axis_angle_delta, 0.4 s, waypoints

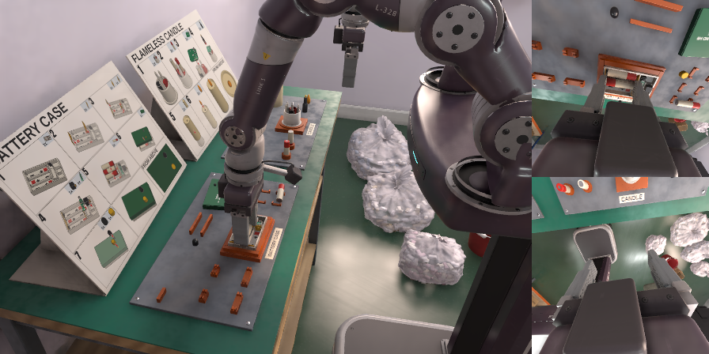R 276 -308 999, 0 0 -100, 0 -100 0, 94. L 445 133 845, 0 0 -100, -6 -100 0, 48. Camera 295 755 1418, 14 -80 -58, -98 -18 0

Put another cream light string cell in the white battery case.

right position: 0.0 0.0 0.0; rotation: 0.33 -0.47 -0.82 0.1
left position: 0.0 -0.1 0.0; rotation: -0.05 0.97 -0.26 0.2; gripper: 6.3
